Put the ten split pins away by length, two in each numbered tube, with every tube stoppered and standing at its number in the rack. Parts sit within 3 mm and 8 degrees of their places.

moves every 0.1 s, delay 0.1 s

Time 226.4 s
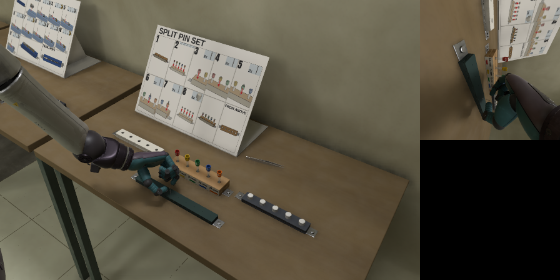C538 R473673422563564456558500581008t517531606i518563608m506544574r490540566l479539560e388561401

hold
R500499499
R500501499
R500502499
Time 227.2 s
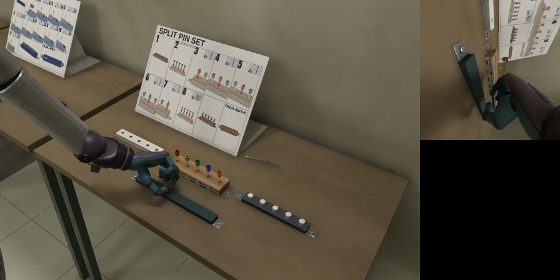C538 R473673422563564456558500581008t517531606i518563608m506544574r490540566l479539560e388561401

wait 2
Rt500505500i501495500
hold
Ri500495500
Ri500495500
Rt500501500i500495500
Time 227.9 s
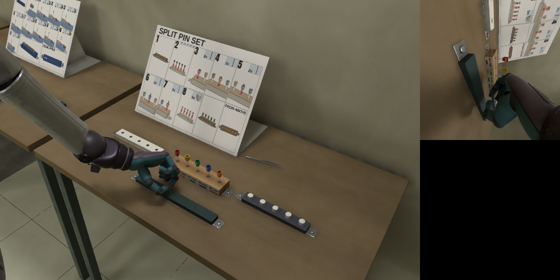C538 R473673423563564456558500581001t517535606i518558608m506544574r490540566l479539560e388561401

Rt500496500i501495500
Rt500499499i500499499
Rt501502499i501497498m500500498r500500498l500500498
Rt500504500i500497499m500500501r500500501l501500500
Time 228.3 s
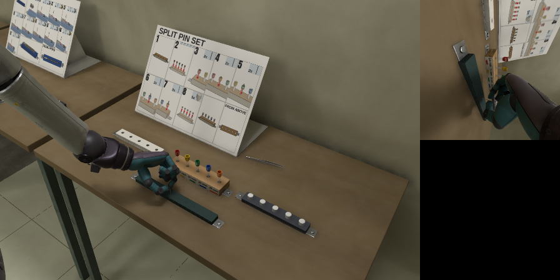C538 R473673423563564456558500581000t517534606i519553608m506544574r490540566l479539560e388561401

Rt500504501m500500501r500500501l500500501
Rt500504501i500499501r500500501l500500501
Rt500504500
Rt500505500
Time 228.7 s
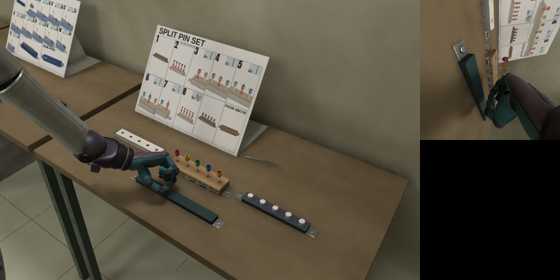C538 R473673423563564456558500581000t518538607i519552608m507543574r490540566l479539560e388561401

Rt500502498i500497498m500500499r500500499l500500499
Rt501504497i501495497m500500497r500500497l501500497
hold
Rm500500497r500500497l501500497
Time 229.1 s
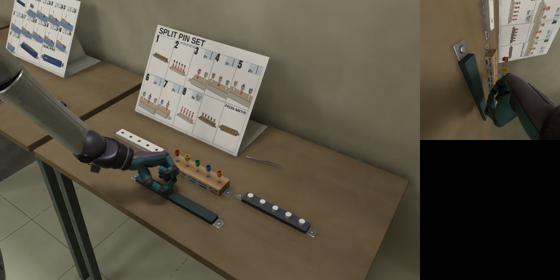C538 R473673423563564456558500581000t518540607i519552608m507544573r490540565l479539559e388561401

R501498499t500504498m500500497r500500497l500500497
Rm500500497r500500497
R501496499m500500497r500500497l500501498
R500495498m500500497r500501498l500501498
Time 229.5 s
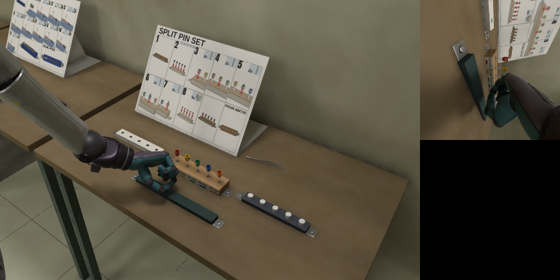C538 R473673423563564456558500581000t518540607i520551608m507544569r490540561l479539555e388560401

R500494498m500500497r500501498
R500490499l500501499e498494499
R502482500m500501498r500501499l500501499e498486498
R508471501e501477497
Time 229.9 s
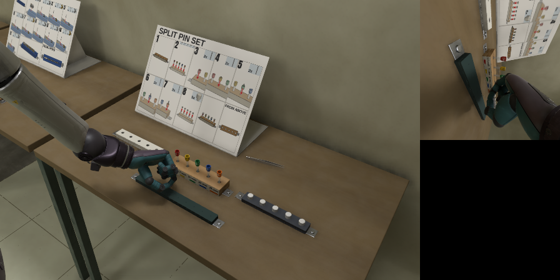C538 R473671422563564456558500581000t517540606i520551608m507544566r490541558l478540553e388559400

R519460503r499501499e510470497
R534462505r499501499e519472498
R550474508e532487502
R561487509e543503505
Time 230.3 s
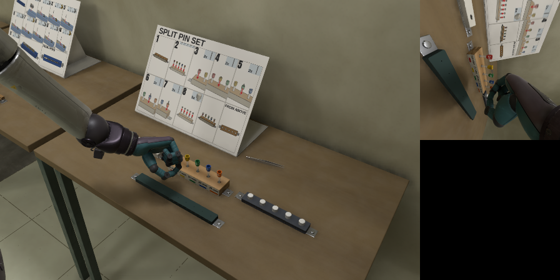C538 R480659424563564456558500582000t517540606i520551608m507545564r490542557l478541552e393550400

R566495511e547511505
R558500511e545513503
R544503509e537514502
R526505505e523511501
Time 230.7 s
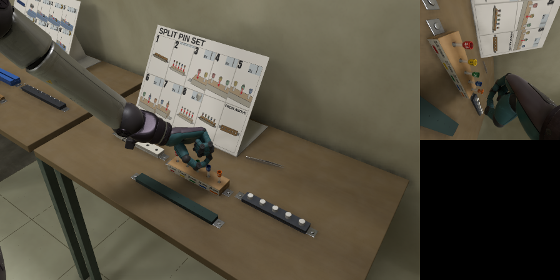C538 R499658428562564455558500581000t517540606i520551608m507545564r490542557l478541552e405552401

R513503502e510509501
hold
hold
hold
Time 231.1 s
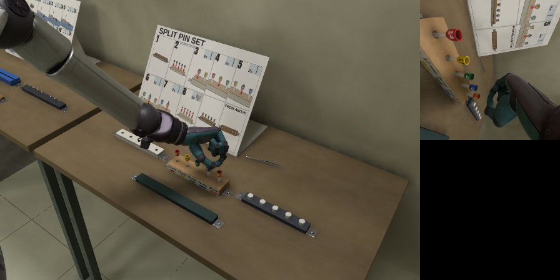C538 R505659430562564456558500581000t517540606i520551608m507545564r490542557l478541552e410555401

hold
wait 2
R499500498
hold
hold
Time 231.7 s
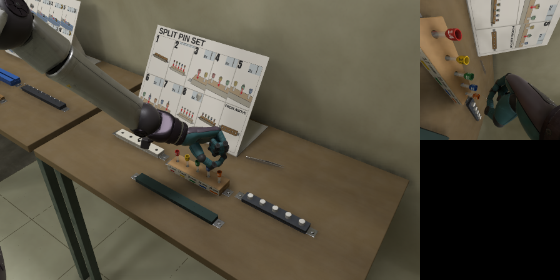C538 R505659430563564456558500581000t517540606i520551608m507545564r490542557l478541552e410555402

hold
R501497497497500496500
R501496496493500491500
R500496498491500488500
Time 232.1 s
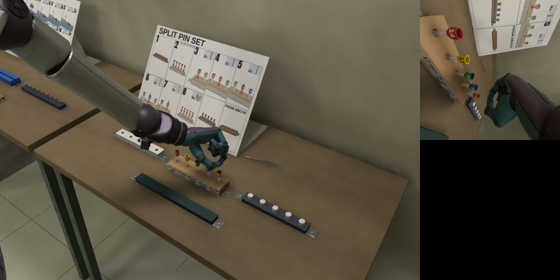C538 R506659430564562455558500581000t517540606i520551608m507545564r490542557l478541552e410555402

R499498499490500486500
R499502499490500486500
R500508497490500487500
R500511497493500490500
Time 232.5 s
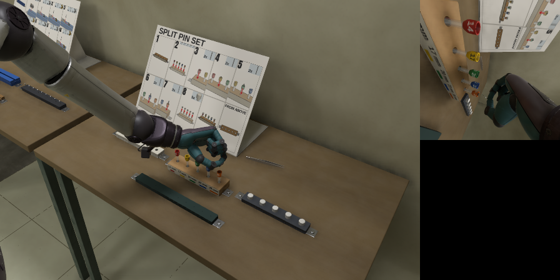C538 R506659429573544448558500581000t517540606i520551608m507545564r490542557l478541552e408563402

R500512498
R499509499499500498500
R499506500t500503498i500498498m500499502r500500502l501500501
Rt500501500i500501500m500499505l500499502
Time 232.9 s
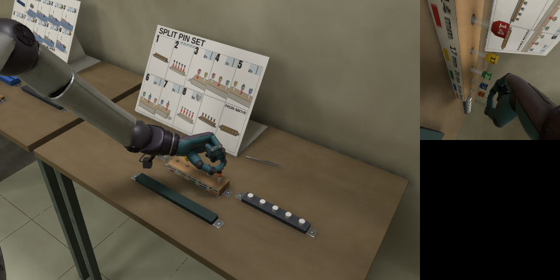C538 R506662429575539446558500581000t517540606i520551608m507545564r490542557l478541552e408568402

Rt500494500i499507500m500498505r500499506l501497503
Rt500490501i498511500m500498504l501498503
Rt500491501m500499503r500500503l501499503
Rt500496500r500500502
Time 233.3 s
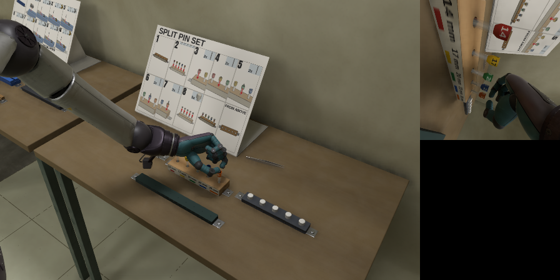C538 R506662429575539446558500581003t517533607i518560608m507542570r490541563l479539556e409569402

Ri500502500m500500502r500500502l500500502
Rm500501503
Rl500500502
Rr500499501
hold
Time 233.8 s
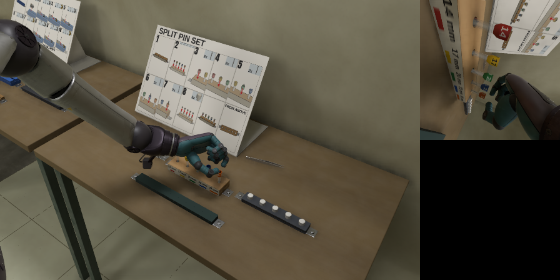C538 R506662429575539446558500581007t517531606i518563608m507543574r490541565l479539559e409569402

hold
R500495498505500505500
R501490498509500511500e498475499
R502485496513499516500
R503483495514499517500
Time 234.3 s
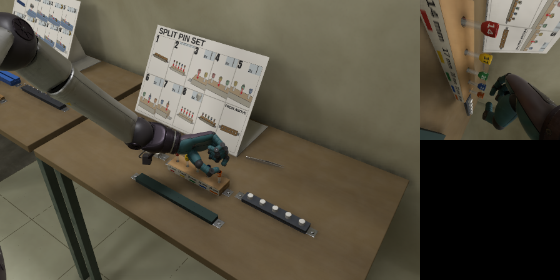C538 R506661429572547449558499581007t517531606i518563608m507543574r490540566l479539560e408565402

R507484491515499518500
R511486488514499517500
R513490485513500516500e504483497
R513494482511501515500e519480495
